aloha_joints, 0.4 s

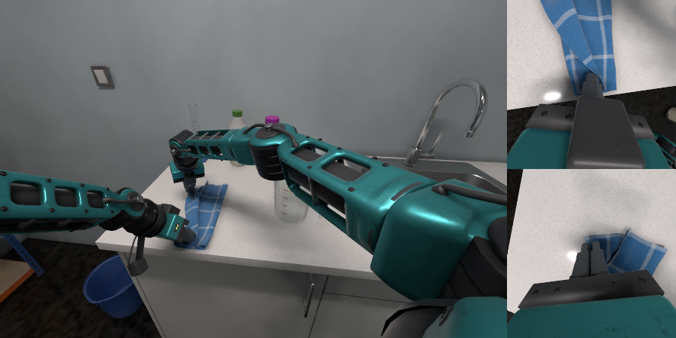R joints 86 16 -106 35 -91 58 36, 703 -237 27, 38 -8 -92, -22 -98 -1, 7. L joints 108 -15 -146 70 -5 19 148, 506 -148 20, 15 -53 -84, -84 -51 17, 0. Torso joints 250. Camera 110 -55 439, 68 -53 -51, -62 -79 0
[1.883, -0.257, -2.546, 1.216, -0.090, 0.331, 2.588, 0.00, 1.499, 0.279, -1.855, 0.606, -1.582, 1.007, 0.625, 0.08, 0.250]

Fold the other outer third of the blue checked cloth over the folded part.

[1.871, -0.262, -2.550, 1.205, -0.091, 0.335, 2.587, 0.00, 1.562, 0.369, -1.793, 0.658, -1.504, 1.100, 0.680, 0.08, 0.250]
